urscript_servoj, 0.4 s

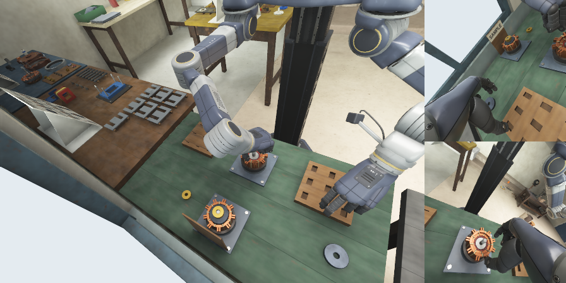R joints 2 87 -91 49 125 -105 -110, 446 13 920, -6 -2 -100, -95 31 5, 32, tips 15 14 125, 15 79 126, 6 44 74, -10 40 66, -21 39 59. L joints 70 63 -72 106 66 -75 2, 488 265 920, -1 0 -100, -90 43 0, 76, tips 15 0 124, 24 -91 125, 6 -92 125, -10 -40 66, -22 -39 59. Torso joints 527. Base. Camera 780 165 1441, -46 -45 -77, -53 83 -17
servoj([0.0298, 1.5237, -1.5833, 0.8567, 2.1748, -1.8356, -1.9171]) # right
rq_move(169) # right
set_thumb([0.015, 0.014, 0.125]) # right
set_index([0.015, 0.079, 0.126]) # right
set_middle([0.006, 0.044, 0.074]) # right
set_ring([-0.010, 0.040, 0.066]) # right
set_little([-0.021, 0.039, 0.059]) # right
servoj([1.2218, 1.1078, -1.2650, 1.8415, 1.1573, -1.3166, 0.0267]) # left
rq_move(52) # left
set_thumb([0.015, 0.000, 0.124]) # left
set_index([0.024, -0.091, 0.125]) # left
set_middle([0.006, -0.092, 0.125]) # left
set_ring([-0.010, -0.040, 0.066]) # left
set_little([-0.022, -0.039, 0.059]) # left
set_torso([0.527])
set_base([0.000, 0.000, 0.0000])

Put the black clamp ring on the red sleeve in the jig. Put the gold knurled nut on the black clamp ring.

servoj([0.2022, 1.5453, -1.6004, 0.9330, 2.2069, -1.6908, -1.7806]) # right
rq_move(168) # right
set_index([0.016, 0.080, 0.126]) # right
set_ring([-0.010, 0.041, 0.065]) # right
servoj([1.1803, 1.1195, -1.2627, 1.7273, 1.1700, -1.2698, -0.0378]) # left
rq_move(53) # left
set_thumb([0.015, -0.002, 0.124]) # left
set_index([0.024, -0.092, 0.125]) # left
set_middle([0.006, -0.093, 0.125]) # left
set_ring([-0.010, -0.040, 0.067]) # left
set_little([-0.021, -0.039, 0.060]) # left
set_torso([0.526])
